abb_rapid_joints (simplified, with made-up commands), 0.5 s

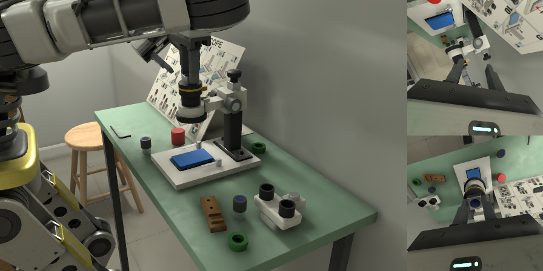R joints 103 37 -91 116 102 -91 -105, 369 -102 237, 1 1 -100, -8 100 1, 30. L joints 84 64 -98 131 -105 16 -34, 394 48 231, 35 -84 -41, 82 7 57, 50. Torso joints 405. Base. Camera 78 -847 484, 36 82 -44, 92 -40 -1
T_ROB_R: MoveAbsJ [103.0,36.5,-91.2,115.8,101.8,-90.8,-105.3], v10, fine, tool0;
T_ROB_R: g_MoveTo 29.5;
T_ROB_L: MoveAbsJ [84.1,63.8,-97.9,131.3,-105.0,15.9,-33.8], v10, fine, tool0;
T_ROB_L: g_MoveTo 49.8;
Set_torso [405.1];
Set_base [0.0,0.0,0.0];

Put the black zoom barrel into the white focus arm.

T_ROB_R: MoveAbsJ [101.4,36.6,-93.8,116.7,99.0,-88.0,-104.9], v50, fine, tool0;
T_ROB_R: g_MoveTo 19.5;
T_ROB_L: MoveAbsJ [84.0,63.8,-98.0,131.3,-105.2,15.8,-33.7], v10, fine, tool0;
Set_base [-0.2,0.0,0.0];
